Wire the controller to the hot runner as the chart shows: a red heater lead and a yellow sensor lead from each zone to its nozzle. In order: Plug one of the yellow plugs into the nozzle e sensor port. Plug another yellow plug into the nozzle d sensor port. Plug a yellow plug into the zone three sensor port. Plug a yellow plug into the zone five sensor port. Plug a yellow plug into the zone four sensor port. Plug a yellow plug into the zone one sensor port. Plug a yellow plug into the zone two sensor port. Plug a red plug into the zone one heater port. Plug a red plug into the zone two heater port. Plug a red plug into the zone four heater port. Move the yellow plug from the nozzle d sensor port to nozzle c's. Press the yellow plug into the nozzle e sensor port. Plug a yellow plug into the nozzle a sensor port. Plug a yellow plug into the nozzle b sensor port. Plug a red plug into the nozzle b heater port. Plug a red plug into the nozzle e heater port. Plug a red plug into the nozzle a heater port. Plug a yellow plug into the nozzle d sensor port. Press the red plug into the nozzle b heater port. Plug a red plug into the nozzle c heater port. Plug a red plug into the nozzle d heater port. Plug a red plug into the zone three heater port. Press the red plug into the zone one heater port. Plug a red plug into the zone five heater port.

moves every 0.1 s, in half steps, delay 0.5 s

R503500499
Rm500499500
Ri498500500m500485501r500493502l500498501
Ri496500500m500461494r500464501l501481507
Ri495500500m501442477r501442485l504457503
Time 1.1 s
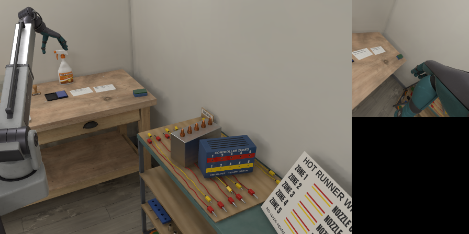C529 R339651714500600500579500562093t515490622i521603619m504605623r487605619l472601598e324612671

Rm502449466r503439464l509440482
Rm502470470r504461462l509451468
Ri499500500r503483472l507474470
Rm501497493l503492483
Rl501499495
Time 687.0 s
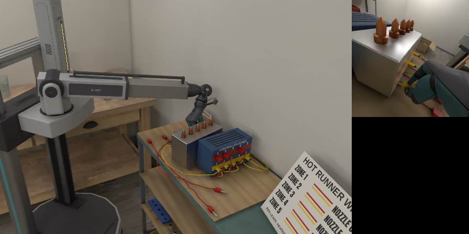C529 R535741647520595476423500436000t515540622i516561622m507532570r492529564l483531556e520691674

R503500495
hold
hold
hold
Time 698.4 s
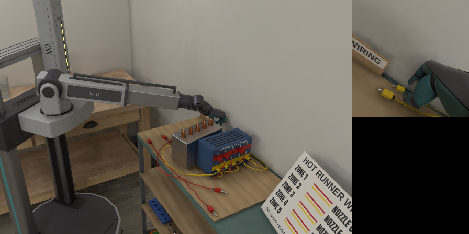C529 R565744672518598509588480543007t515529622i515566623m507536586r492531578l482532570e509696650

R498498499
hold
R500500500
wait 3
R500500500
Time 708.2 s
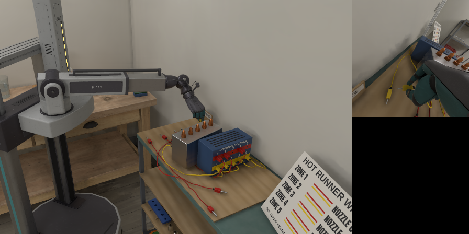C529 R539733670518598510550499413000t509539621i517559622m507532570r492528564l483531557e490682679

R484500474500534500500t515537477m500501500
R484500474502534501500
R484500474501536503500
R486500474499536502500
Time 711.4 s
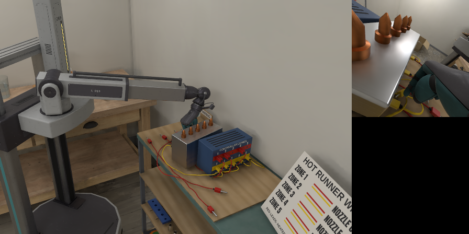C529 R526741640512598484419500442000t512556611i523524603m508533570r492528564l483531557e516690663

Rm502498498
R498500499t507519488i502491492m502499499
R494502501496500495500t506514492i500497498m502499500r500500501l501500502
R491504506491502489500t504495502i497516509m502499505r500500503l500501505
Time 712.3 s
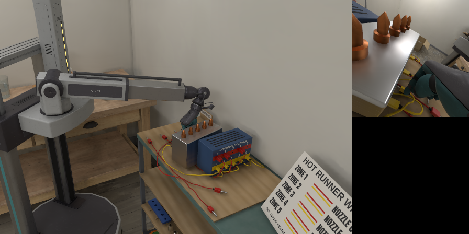C529 R526741640512598483419500442000t513560613i522528608m504535573r492529564l483530557e515690663

R494516498494500491500t502478507m502502512r500501503l500501502
R494518498494500491500t505479508m501502512r499501503l500501504
R494522498496500492500t505491503m500502506
R495514497496500495500m500501503r500500501l500500502
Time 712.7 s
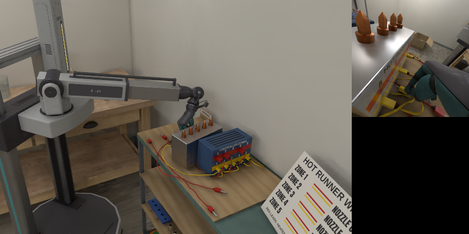C529 R524742641523594474419505442000t512553614i520536613m503535574r492530573l482531566e508692668

hold
hold
hold
hold
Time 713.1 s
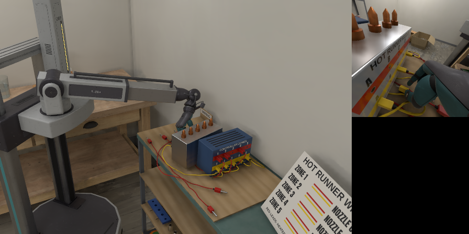C529 R522746641531590468419508442002t513532621i516563622m506535584r492531577l482532568e504696670

R502504497504502501500
R504508493507504500500
R506510492506504499500
R504510493506502499500
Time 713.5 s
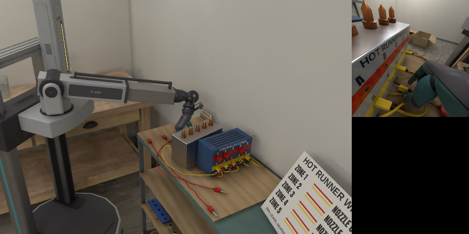C529 R522748641533588467419508442006t515530622i515565623m506536587r492531578l482532570e502698670

R503508495507502500500
R504508493507504500500
R506510494507504500500
R506508494506502499500
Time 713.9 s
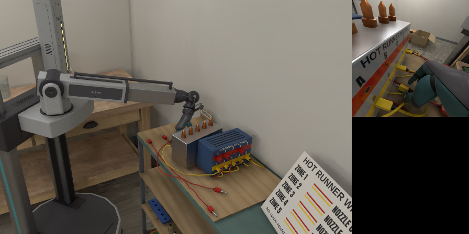C529 R522749641532589469418510444006t515530622i515565623m506536587r492531578l482532570e503698669

R502504497
R499502497502500501500
hold
hold
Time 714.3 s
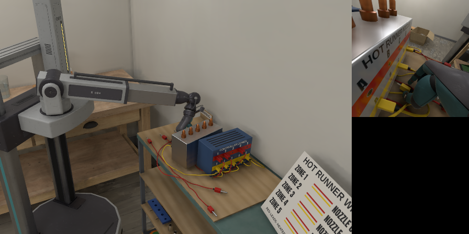C529 R523751640532591472416513446006t515530622i515565623m506536587r492531578l482532570e505699667

hold
hold
Ri500501500
Rt500503500i500499500
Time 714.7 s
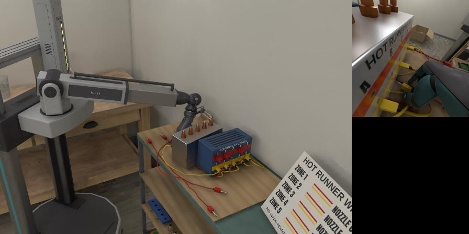C529 R523752640532591474416514448006t515530622i515565623m506536587r492531578l482532570e505699665

Rt500506500i501496499
hold
Rt500505500i500498500
Rt500499500i499504501
Rt502516493i502490497m500499498r500499498l501500499
Rt504533483i505471489m500498496r500499496l501499496
Rt506537478i507465484m500498496l502499496
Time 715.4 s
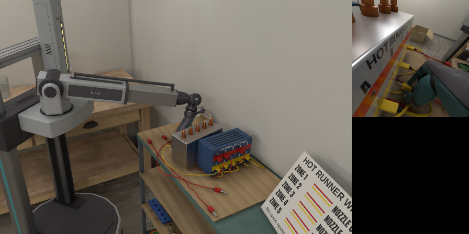C529 R523752639531591474416514448003t515532622i516564622m506536587r492531578l482532570e506699665

Rt505534480i506466484m500498496r500499496l502499496
Rt506536478i507464482m500498496r500499496l502500496
Rt506537475i508462480m500498496r500499496l501499496
Rt507538474i508461479m500499496r500499496l501499496
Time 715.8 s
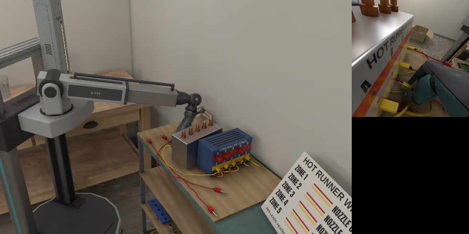C529 R523752640531591474416514448000t515536622i516562622m506536587r492531578l482532570e506699665

Rm501499496r500499496l500499496
Rm501499496r500499496
Rm500499496r500499496
Rm500499496r500499496l500501498
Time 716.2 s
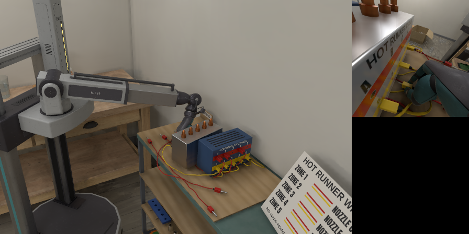C529 R523752639531591474416514448000t515539621i516561622m506534582r492530574l484531564e505699665

R501494498i508460479m500499496r500500496
R500484500m500499496
R501480503498498499500m500499496
R502480501494494498500
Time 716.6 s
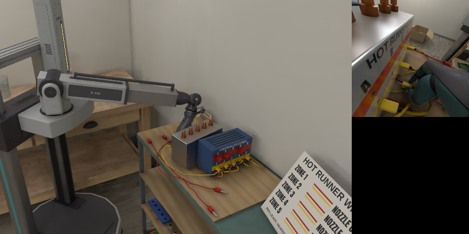C529 R523752640531591474416514448000t515540620i516561622m507534579r492528569l484530559e505699665

R505484503491490496500m500500497r500501497
R509488504488488497500
R509488504488486497500
R506488502488486497500
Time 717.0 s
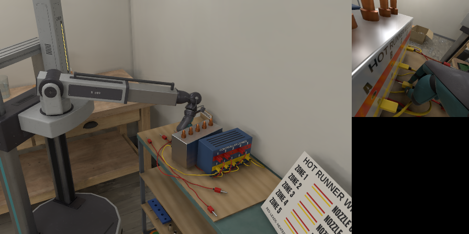C529 R523750640531591474416514447000t515541620i516562622m507533574r492528565l483531557e505697665

R504484498491492496500
R506482494494496498500
R504488493
hold
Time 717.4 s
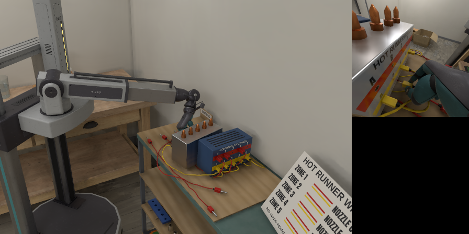C529 R525747641535589470420512441000t515542619i516562622m507532571r492529564l483531557e504696669

Rt506534477m500500499
hold
hold
hold
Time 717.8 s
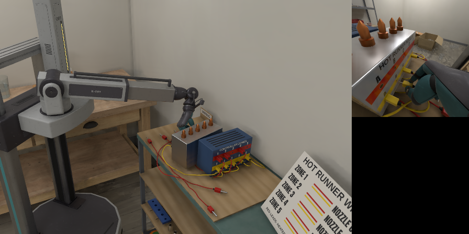C529 R526743641539586466425509435000t516543619i516562622m507533571r492529564l483531557e502695672

hold
hold
hold
R501498498500504500500
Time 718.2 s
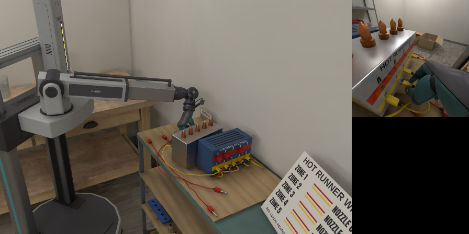C529 R526743640539586466425508435000t515543619i516562622m507533570r492529564l483531557e502695672

R504498498500510500500
R507500497
R505500496
R502500494
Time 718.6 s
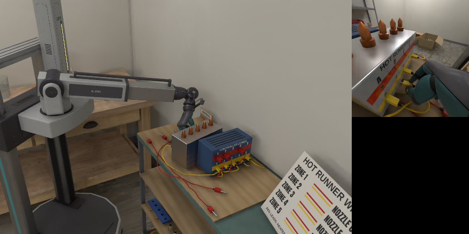C529 R526743640539586466425508435000t515543619i516562622m507533570r492529564l483531557e502695672

R503500492
R504500493
R503500495
R503500495
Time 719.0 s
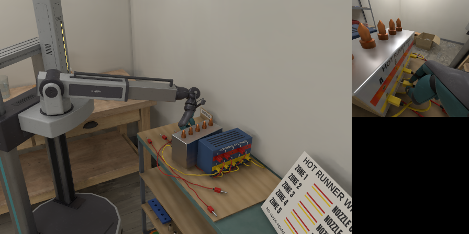C529 R527743640537586465422508438000t515544619i516562622m507533570r492529564l483531557e504695672

R504500493
hold
hold
hold
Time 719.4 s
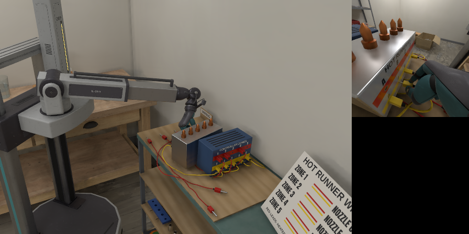C529 R527743639537586465422508438000t515544619i516562622m507533570r492529564l483531557e505695671

hold
R503500495
R506500492
R506500492t508532478i509458477
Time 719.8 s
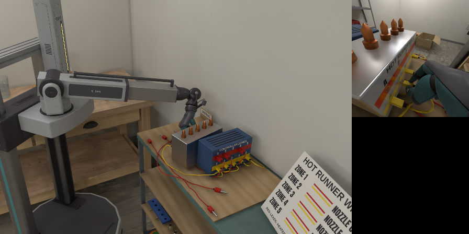C529 R528743639537586465422508438000t515544619i516563622m507533570r492529564l483531557e505695671

R507500493
R509500494
R509500494
R510500492501500498500
R510500492
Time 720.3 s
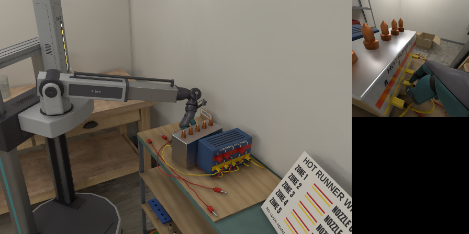C529 R528743638537586465422508438000t514544619i516563622m507533570r492529564l483531557e506695670

R510500492
R513502492
R514502490
hold
